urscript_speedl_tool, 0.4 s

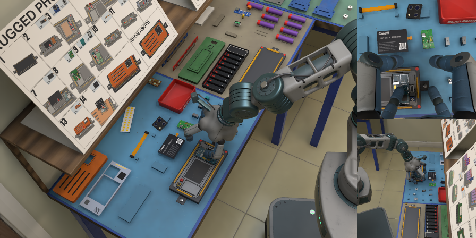R 1 1009 662, -36 90 23, 92 31 23, 73, tips 0 -46 157, 45 0 157, 0 46 158, -50 0 158. Base. Camera 1061, -6 81 58, 100 8 0

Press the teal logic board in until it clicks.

speedl(in_tool([0.002, -0.001, -0.023, 0.00, 0.00, 0.00]), a=5)
rq_move(140)
set_thumb([0.000, 0.000, 0.000])
set_index([0.000, 0.000, 0.000])
set_middle([0.000, 0.000, 0.000])
set_ring([0.003, 0.000, -0.002])
set_base([0.000, 0.000, 0.000])
